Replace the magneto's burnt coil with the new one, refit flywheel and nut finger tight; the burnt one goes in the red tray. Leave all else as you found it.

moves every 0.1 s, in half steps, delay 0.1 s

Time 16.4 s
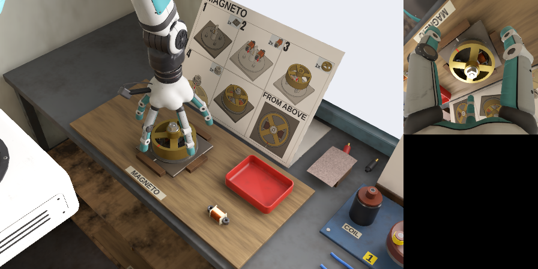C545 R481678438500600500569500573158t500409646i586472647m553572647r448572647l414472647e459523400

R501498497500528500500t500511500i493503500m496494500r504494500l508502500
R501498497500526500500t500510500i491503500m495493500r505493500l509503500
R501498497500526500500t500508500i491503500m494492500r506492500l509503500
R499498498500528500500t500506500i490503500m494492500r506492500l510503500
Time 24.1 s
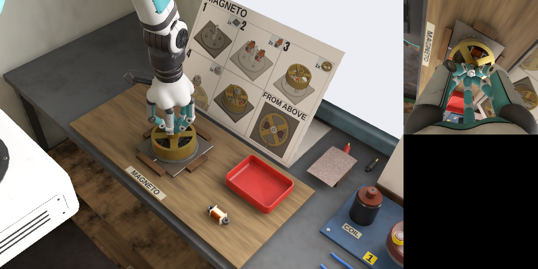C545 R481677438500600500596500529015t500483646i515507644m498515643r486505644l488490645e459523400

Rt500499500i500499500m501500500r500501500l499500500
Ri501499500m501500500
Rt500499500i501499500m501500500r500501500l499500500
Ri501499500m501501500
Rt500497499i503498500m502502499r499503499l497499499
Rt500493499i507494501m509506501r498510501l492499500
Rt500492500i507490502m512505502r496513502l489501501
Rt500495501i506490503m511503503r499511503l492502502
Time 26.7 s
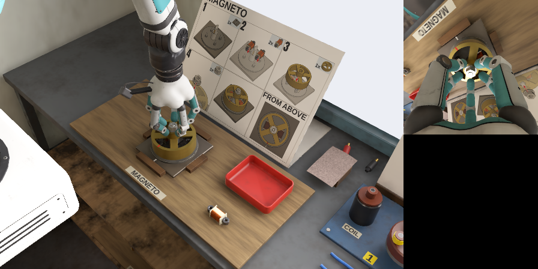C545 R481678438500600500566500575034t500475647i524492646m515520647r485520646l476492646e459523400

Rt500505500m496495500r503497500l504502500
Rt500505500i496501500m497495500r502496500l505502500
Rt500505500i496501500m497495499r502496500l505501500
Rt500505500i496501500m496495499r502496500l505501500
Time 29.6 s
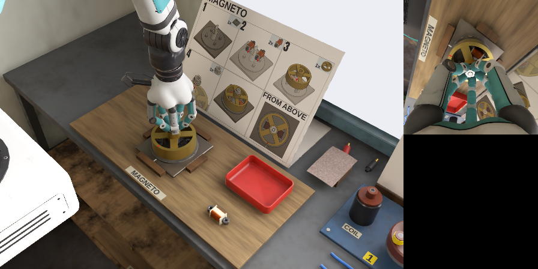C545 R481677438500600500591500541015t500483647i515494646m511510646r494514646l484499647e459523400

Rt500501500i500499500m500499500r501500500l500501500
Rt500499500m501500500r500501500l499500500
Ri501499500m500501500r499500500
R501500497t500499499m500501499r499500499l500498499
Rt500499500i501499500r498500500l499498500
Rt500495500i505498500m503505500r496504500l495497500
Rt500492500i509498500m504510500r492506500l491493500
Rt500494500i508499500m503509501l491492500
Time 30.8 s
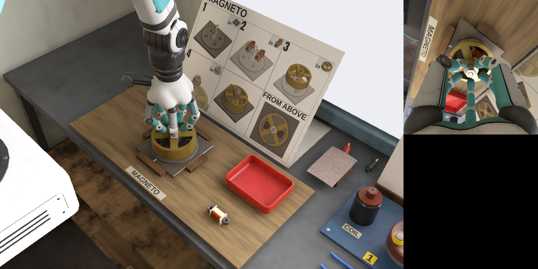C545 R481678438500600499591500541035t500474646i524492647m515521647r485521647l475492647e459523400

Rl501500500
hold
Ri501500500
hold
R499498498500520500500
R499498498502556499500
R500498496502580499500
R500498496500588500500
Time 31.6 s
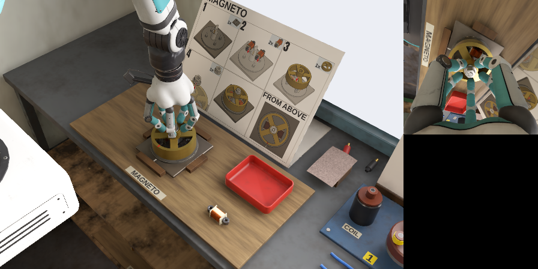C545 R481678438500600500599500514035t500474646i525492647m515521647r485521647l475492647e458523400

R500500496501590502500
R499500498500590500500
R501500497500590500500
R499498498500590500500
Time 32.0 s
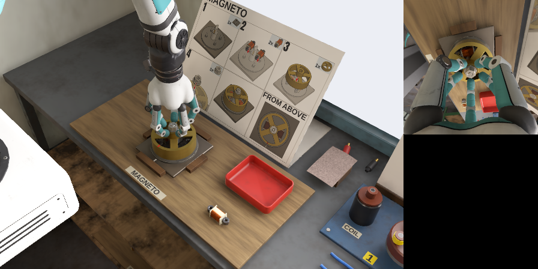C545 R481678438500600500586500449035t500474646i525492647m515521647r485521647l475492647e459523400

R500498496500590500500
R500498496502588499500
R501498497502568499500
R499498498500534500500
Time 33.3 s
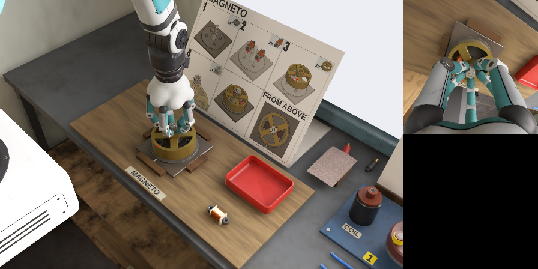C545 R481678438500600500529500404022t500481647i519494647m511515647r489516647l481494647e459523400

Rt500503500i494502500m496495500r503495500l507502499
Rt500499500i498500500m499499500r501499500l507502499
Rt500507496i490503494m494492494r506491494l511503494
Rt500519489i475508482m484479482r515479482l526508482
Rt500528481i462512468m477469468r522469469l537512467
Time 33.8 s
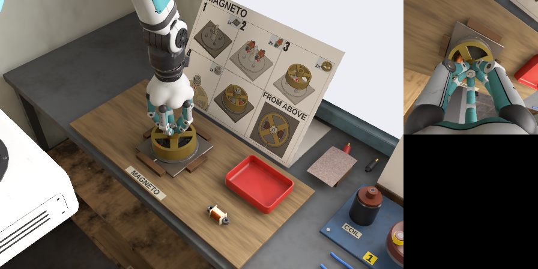C545 R481677438500600500529500404018t500483646i518494648m510514648r490514647l483494648e459523400

Rt500529479i460513464m475467464r524467465l540513463
hold
hold
R501502497502488499500
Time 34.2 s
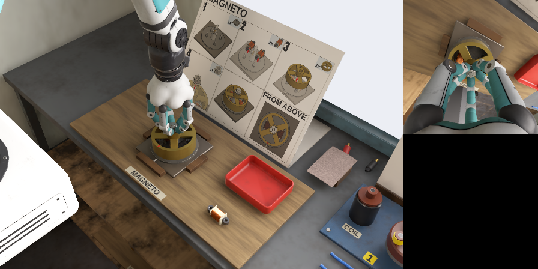C545 R481677438500600499529499404017t500484646i518494648m510514648r490514647l483495648e459523400

R501502497502476499500
R501502497503472501500
R501502497501472502500
R501502497500472500500
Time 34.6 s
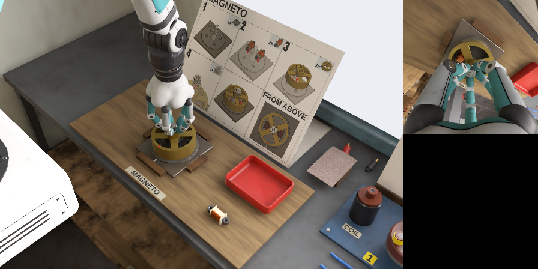C545 R481677438500600499547499411017t500485646i518497648m509515648r488512647l484492648e459523400

R501502497502472499500
R500502496503472501500l539517464
R501502497501470502500
R501502497501470502500
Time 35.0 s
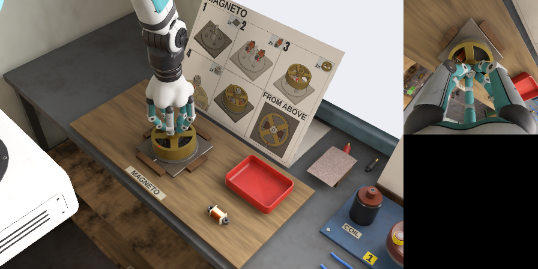C545 R481677438500600499564499423017t500486645i519500648m506517647r486511647l485489648e458523400

R500502496503470501500t500526481l538520464
R500502496503470501500
R501502497501470502500
R501502497501470502500
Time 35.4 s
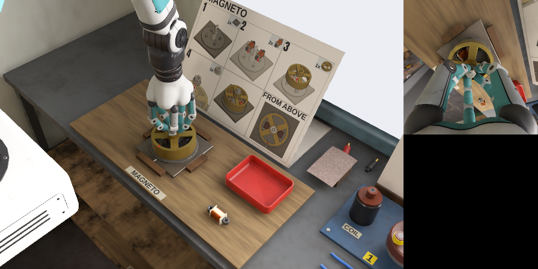C545 R481678438500600499578499438018t500486645i519504647m503519647r483508647l486487648e459523400

R500502496502472499500m483462465l536524464
R500502496502472499500i459503466
R500502496503472501500
R500500496503482501500m486461466
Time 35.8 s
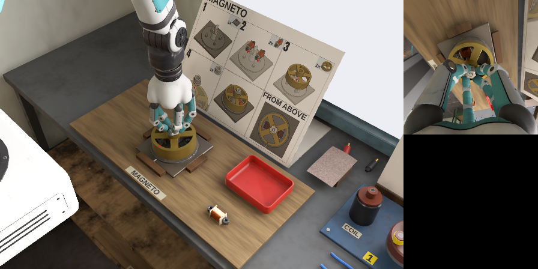C545 R481678438500600499589499455020t500486645i518508646m499520646r481506646l488484647e458523400

Rl534527465
hold
Ri461498468
hold
hold
hold
hold
Rl533527465
hold
hold
hold
Rl533527466
hold
Rl532527466
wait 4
Rt500525481
hold
hold
R501500493
hold
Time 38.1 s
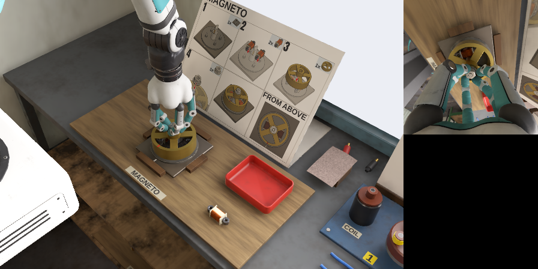C545 R481678438500600499591499458020t500486644i517509645m498520646r480505646l488484647e458523400

Rl531528466
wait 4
R501500493503486501500
R501500493503474501500
R501500493503468501500l530528467
R501498493500468500500i477492484r529484474
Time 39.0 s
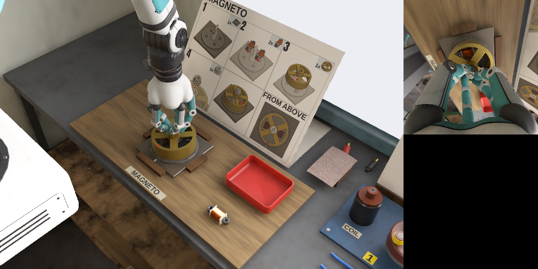C545 R481678439500600500595500469018t500487644i504514636m495521645r484498641l489484646e459523400

R501498493500470500500i479491487m493459468r530486476l530528468
R501498493500472500500i481490488
R503496492500482500500i482489489m497458469
Ri483488489m496461471l531526468
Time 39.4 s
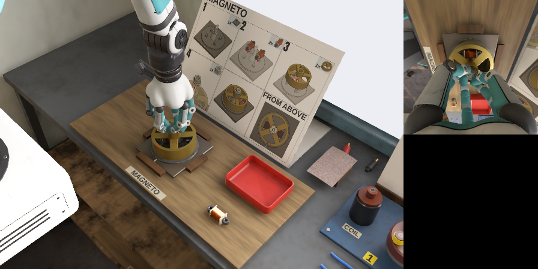C545 R481678439500600500599500490015t500488643i502515635m487512637r485496640l490486645e459523400

R504498494499498498500t500524483i479491484m501472481r527488477l530526469
hold
R504500498500500500500m500473481
Rl530525469
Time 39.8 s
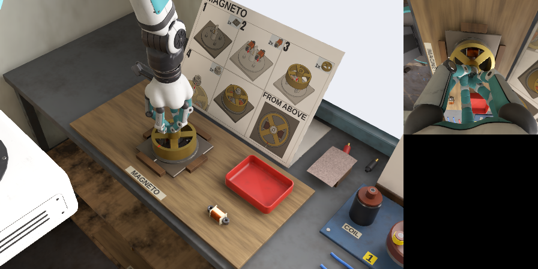C545 R481678438500600500600500492012t500488643i504515636m488510637r486495639l491486644e458523400

hold
R504500498500500500500
R504500498500490500500
R504500500502478499500
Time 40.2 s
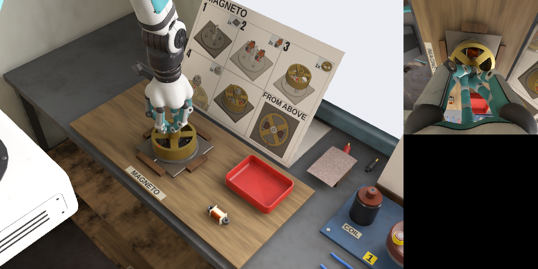C545 R481678438500600499600500495012t500488643i504515636m488510637r486495639l491486644e458523400

R504500500502472499500r527488478
R504500500500470500500
R504500500500470500500
R504500500502470499500
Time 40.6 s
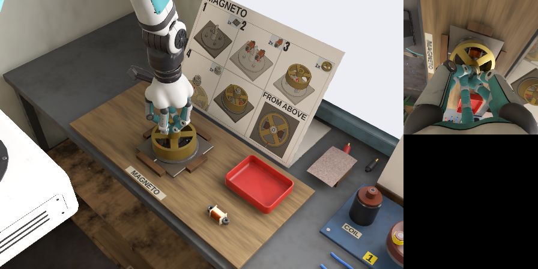C545 R481678438500600499599500516013t500488643i503515636m487511637r486495639l491486644e459523400

R504500500502470499500
R504500500500472500500
R503500501500482500500
hold
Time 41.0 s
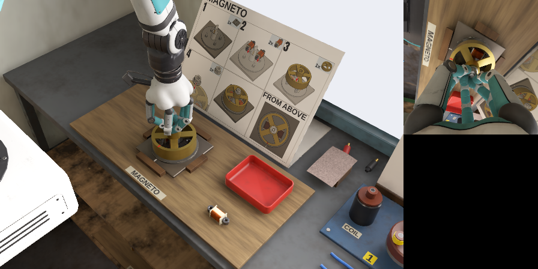C545 R481678438500600499594500533013t500488643i503516636m487511637r486495639l491486644e459523400

hold
Rt500523484i479492484m499474482r525487478l531523470
Rt500515490i486490491m503480489r520493486l523519479
Rt500499499i504485504m514495502r509508499l505511494
Rt500488503i519480510m524509509r499522506l489505501
R503500501t500487503i520480511m524511509r497524507l487504502
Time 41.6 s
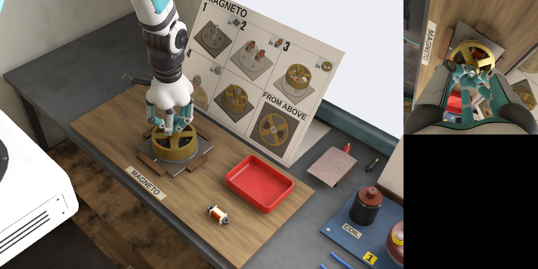C545 R481677438500600500594500533014t500484644i508512637m493513639r486499639l487487645e459523400

Rt500489503i521480511m522510509r496522508
Rt500495501i516486506m511504503r499512503l493502501
Rt500499500i505493502r501504501
Ri498499500l498502500
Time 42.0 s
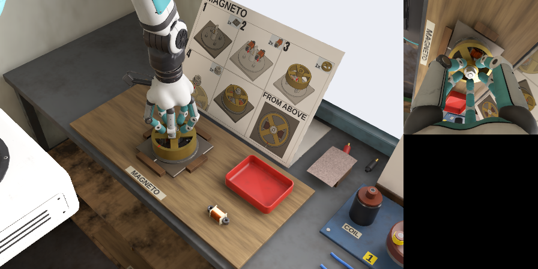C545 R481678438500600500594500534036t500473647i529491648m515521647r485521647l476492646e459523400

Ri496501499
hold
hold
R499498498500526500500i499501500
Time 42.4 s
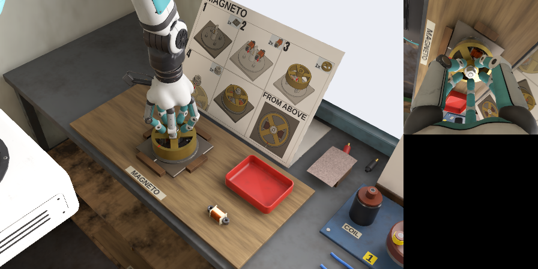C545 R481678438500600500594500534036t500474647i525491647m515521647r485521647l476492646e459523400

R499500498500554500500
R501500497500566500500
R501498497502566499500
R501498497502566499500
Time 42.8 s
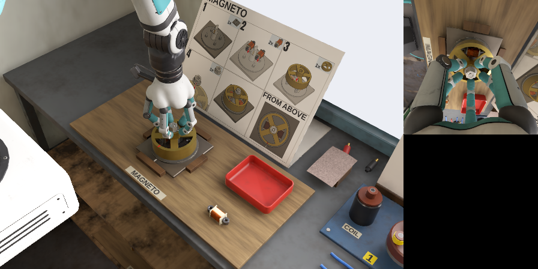C545 R481678438500600500599500490036t500474647i524492647m515521647r485521647l476492646e459523400

R498498496500562500500
R498498496500538500500
hold
R501498497
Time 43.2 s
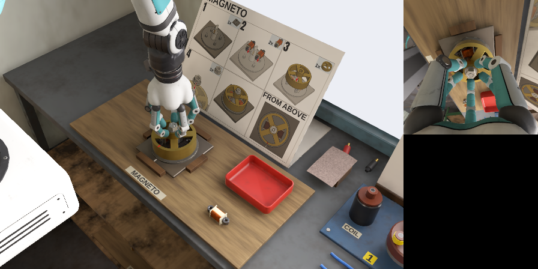C545 R481678438500600500592500461036t500474647i524492647m515521647r485521647l476492646e459523400

R501498497501500502500
hold
R501498497500500500500
hold
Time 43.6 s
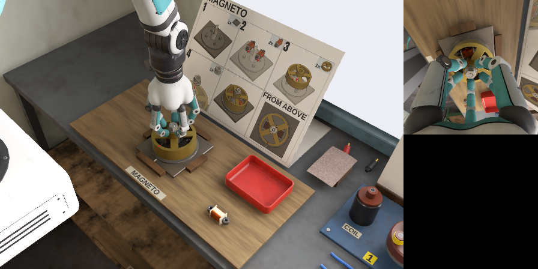C545 R481678438500600500592500461036t500474647i524492647m515521647r485521647l476492646e459523400

hold
Rt500502500i498501500m499499500r501498500l501500501
Rt500505500i495502500m497496500r503496500l504501501
Rt500505500i494502500r503496500l505501500
Rt500505500i494502500m497496500r503496500l506502500
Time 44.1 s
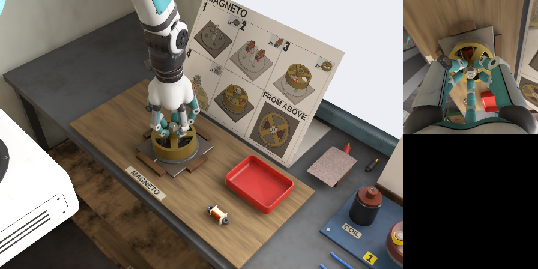C545 R481678438500600500592500461030t500477647i522493647m514519647r487519647l478493647e459523400

Rt500505500m497496500r503495500l506502500
Rt500505500i499500499m497496500r503495500l506502500
R498500496t500505500m496496500r500500499l501500499
Rt500501500m496495500
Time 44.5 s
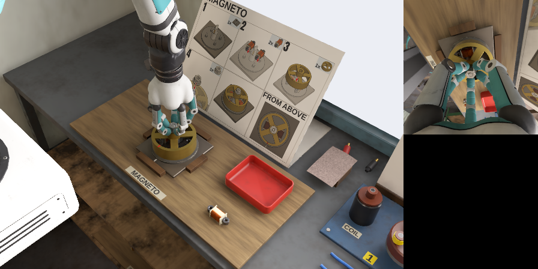C545 R481678438500600500592500461020t500483647i518494647m511515647r489515647l483494648e459523400

Rt500506497i490503496m494492495r506491495l511504495
Rt500517489i475508485m486479483r516478485l526509484
Rt500526481i465511473m478470469r522469472l538513470
Rt500528479i465511470m476467465r522468468l540514465
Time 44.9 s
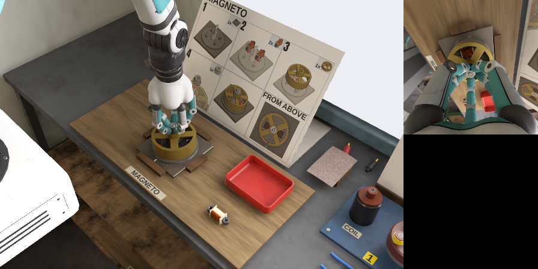C545 R481678438500600500592500461017t500484647i514496645m510514648r492513646l483494647e459523400

hold
hold
R498502496500512500500t500528479
R498502496500524500500
R498502496500530500500
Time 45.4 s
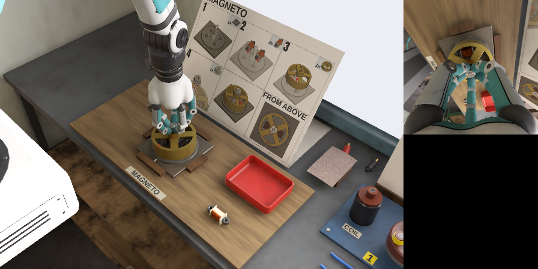C545 R481678438500600500590500456017t500484646i514495645m510514648r493514646l483495647e459523400

R498502496500530500500
R498504496500530500500
R499504498500530500500
R499504498501530502500
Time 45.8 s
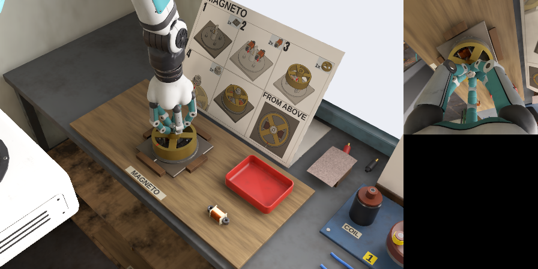C545 R481678438501600500578499437016t500485645i513493645m513513648r495515645l482496647e458523400

R501504497501530502500i466514469l541510465
R501504497501532502500
R499504498501532502500
R499504498500532500500
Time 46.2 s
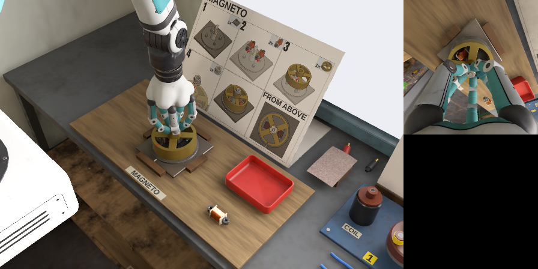C545 R481678438500600500562500422017t500485645i513492645m515511647r496515645l482500647e459523400

R499504498500530500500l542506465
R501504497503518501500
hold
R501502497501504502500
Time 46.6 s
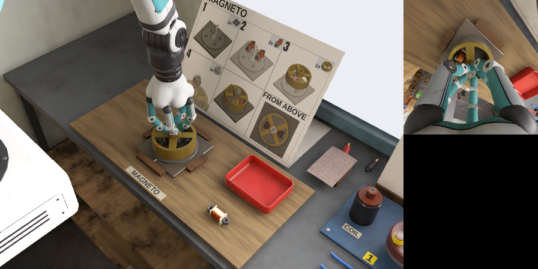C545 R481678438501600500550499413017t500486645i513491645m517509647r497516645l481502647e458523400

hold
Rl543502465
R501502497501498502500
R501502497501490502500
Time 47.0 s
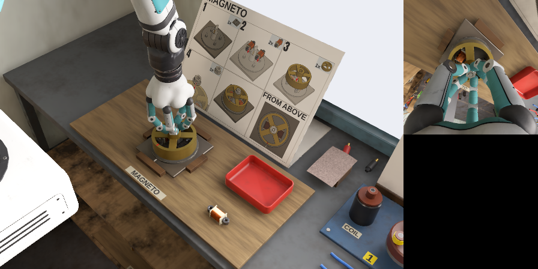C545 R481678438501600500549499413017t500486645i513491645m517509647r497516645l481502647e459523400

R501502497501480502500
R501502497501474502500
R501502497501472502500
R499502498500472500500l542506465
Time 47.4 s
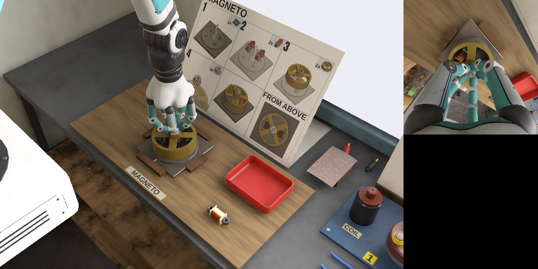C545 R481678438500600500562500422016t500486645i513493645m515511647r496515646l482499647e459523400

R499502498500472500500
R498502496501472502500
R500502496501472502500
R500502496502472499500
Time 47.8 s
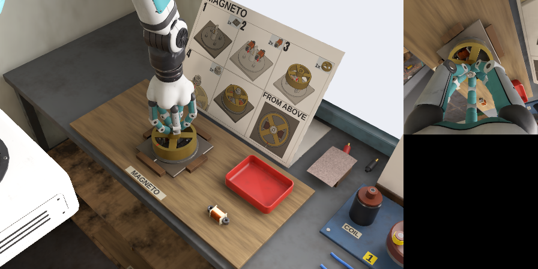C545 R481678438500600499577500436015t500486645i514495645m512513648r493514646l482496648e459523400

R498502496502472499500
R498502496503472501500l541512464
R500502496501472502500
R499502494500482500500
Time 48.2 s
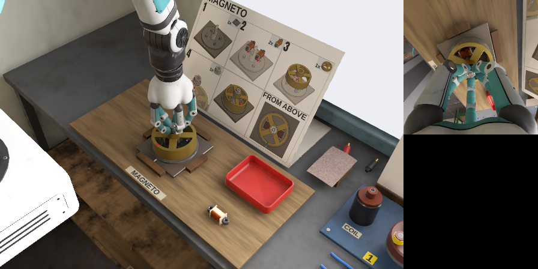C545 R482678438500600499588500453015t500486645i514497645m510514647r491512646l483494648e459523400

hold
hold
R499502494503492501500
R499502494503486501500
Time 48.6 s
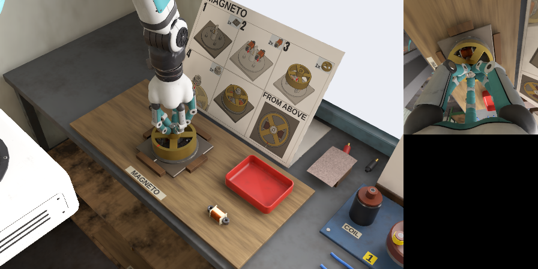C545 R481678438500600499591499458015t500486645i514497645m509514647r491512646l483493648e459523400

R499502494502484499500
R498502496502484499500
R498502496503484501500
R500502496503484501500
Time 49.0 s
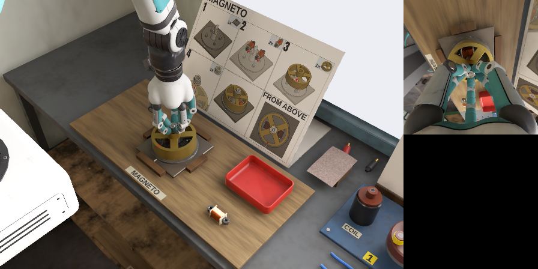C545 R481678438500600499594500467015t500486645i514497645m509515647r492513646l483493648e459523400

R500502496500484500500
R500502496500484500500
hold
R499502494
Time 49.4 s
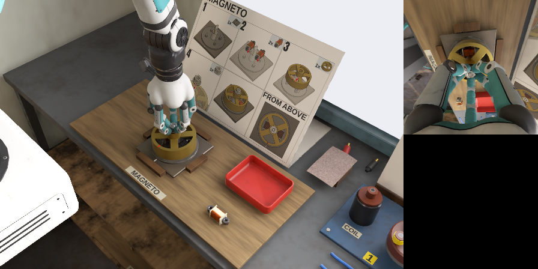C545 R481678438500600499597500476015t500486645i514497645m508515647r492513646l483492648e459523400

Rl540517464
hold
R499502494503496501500
R499502494503490501500
R500504496502486499500
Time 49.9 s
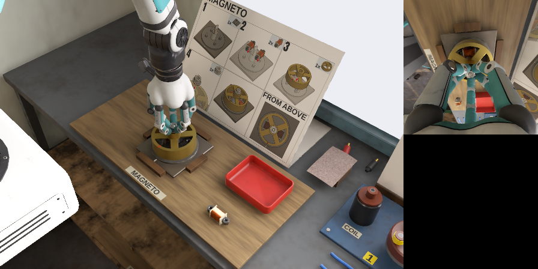C545 R481678438500600499597500478015t500486645i514497645m508515647r492513646l483492648e459523400

R500504496502484499500
R500504496503484501500
R500504496501484502500
R500504496500484500500
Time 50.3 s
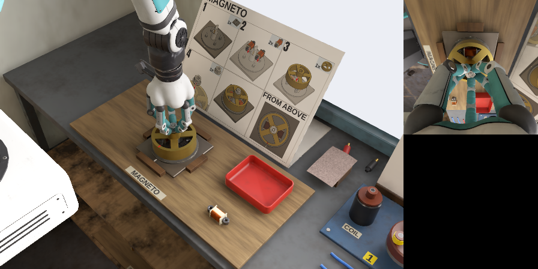C545 R481678438500600500599500487015t500486645i514496645m507516647r492513646l484490648e459523400

R499502494502484499500
R499502494503486501500
R500502496501490502500
hold
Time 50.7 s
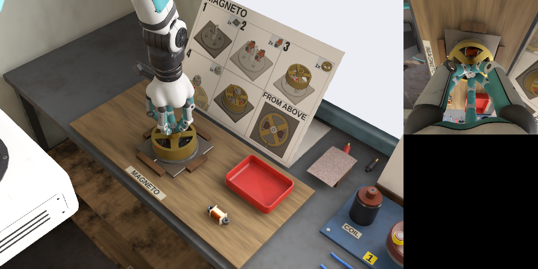C545 R481678438500600500600500497016t500486645i514496645m505517647r492513646l484489648e459523400

hold
R500502496503486501500
R500502496503472501500
R500502496500466500500l538522464
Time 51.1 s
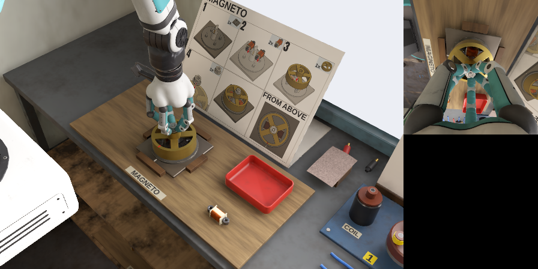C545 R481678438500600500600500504016t500486645i514496645m504518647r492513646l485488648e459523400

R500502496500466500500
R500502496501466502500
R502502495501466502500
R502502495501466502500
